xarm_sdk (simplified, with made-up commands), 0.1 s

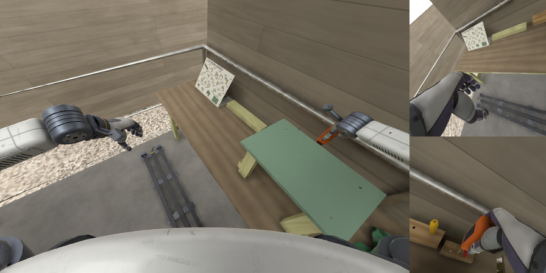R 547 -613 320, 19 -5 -98, 46 -88 14, 38, tips 11 12 128, 20 65 127, -1 65 132, -10 41 57, -22 41 52. L 439 273 416, 0 1 -100, -96 27 0, 54, tips 15 -13 125, 21 -81 126, 4 -82 125, -13 -81 122, -27 -84 109. Base. Head 0 52. Camera 125 -1 844, 62 0 -79, 0 -100 0
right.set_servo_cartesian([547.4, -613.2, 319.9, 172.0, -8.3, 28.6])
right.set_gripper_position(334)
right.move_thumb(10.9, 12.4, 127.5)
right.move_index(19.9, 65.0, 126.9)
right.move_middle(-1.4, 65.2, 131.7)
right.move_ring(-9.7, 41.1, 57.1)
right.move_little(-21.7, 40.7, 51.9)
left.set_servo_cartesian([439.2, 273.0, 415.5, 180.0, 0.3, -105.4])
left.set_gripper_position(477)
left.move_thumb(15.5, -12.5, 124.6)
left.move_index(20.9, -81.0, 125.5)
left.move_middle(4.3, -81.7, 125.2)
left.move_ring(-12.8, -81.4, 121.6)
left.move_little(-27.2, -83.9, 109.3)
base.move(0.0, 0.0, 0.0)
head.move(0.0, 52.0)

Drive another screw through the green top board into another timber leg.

right.set_servo_cartesian([576.9, -608.2, 275.9, 171.5, -8.3, 34.5])
right.set_gripper_position(199)
right.move_thumb(13.1, 37.3, 126.6)
right.move_index(19.9, 47.7, 122.3)
right.move_middle(2.0, 49.8, 126.6)
right.move_ring(-10.6, 41.3, 57.5)
right.move_little(-21.4, 40.7, 51.8)
left.set_servo_cartesian([439.1, 273.5, 415.7, 180.0, 0.3, -105.4])
left.set_gripper_position(475)
left.move_thumb(16.1, -12.4, 124.7)
left.move_index(21.7, -80.5, 125.6)
left.move_ring(-12.8, -81.3, 121.6)
left.move_little(-27.3, -83.8, 109.4)
base.move(0.1, 0.1, 0.0)
head.move(-0.2, 52.0)
